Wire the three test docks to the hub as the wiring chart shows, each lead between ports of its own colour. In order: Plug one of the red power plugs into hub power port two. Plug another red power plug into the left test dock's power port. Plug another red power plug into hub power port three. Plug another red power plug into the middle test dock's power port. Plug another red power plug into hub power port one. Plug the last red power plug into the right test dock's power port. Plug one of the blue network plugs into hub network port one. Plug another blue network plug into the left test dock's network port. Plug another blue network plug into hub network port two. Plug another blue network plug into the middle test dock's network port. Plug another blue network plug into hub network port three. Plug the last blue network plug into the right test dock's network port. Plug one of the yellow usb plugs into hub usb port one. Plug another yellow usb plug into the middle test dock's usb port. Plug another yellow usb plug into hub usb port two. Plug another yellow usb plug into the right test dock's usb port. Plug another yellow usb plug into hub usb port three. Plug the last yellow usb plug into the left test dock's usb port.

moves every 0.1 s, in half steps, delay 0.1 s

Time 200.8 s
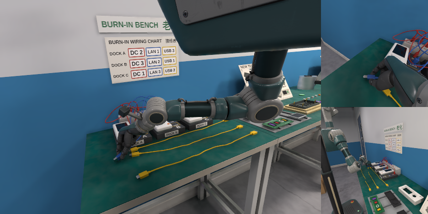C518 R458579368464589472437499578000t514534625i523555626m507544564r491541557l479541552e575537362

R531400525513504499500t505512497r499501499l500501499e523476532
R540396532523506493500t507514496i500486495r500502499
R547402540529508487500t505517495i501484494
R555412549536512482500t503519493i502482492
R566430560539514479500t502521492i503481491
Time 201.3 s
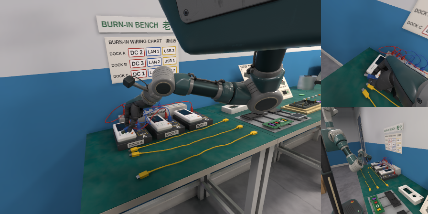C518 R468554377467594490441488580002t517533625i516555626m507545563r490543556l478542551e579532369

R578450569539516474500t502523492i504479491e528466539
R582466576539516472500e536460538
R583480582539516472500i499478490e540458532
R583490582538516470500t504521492i502478490e542458527
R585498581535516467500
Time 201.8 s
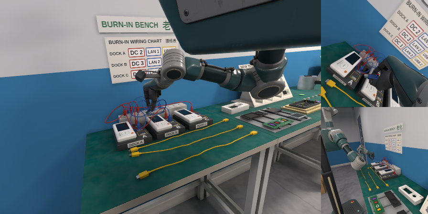C518 R489544397489596525448473581001t516534625i516556626m507545563r490543556l478542551e586524378

R585500581532518466500
R585502581529518465500t502519494i503482493
R582502580526518462500t502521492i503480491
R581504583523518459500t502519494i503482493e521462522
R579510583520518458500t502517494i502483493e517464521
